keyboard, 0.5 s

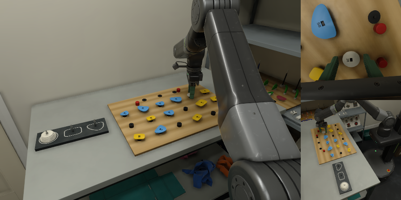R 199 485 857, 0 100 0, 7 0 100, 54. Base. Camera 519, -1 52 85, 100 2 0

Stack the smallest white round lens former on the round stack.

> r3 x20
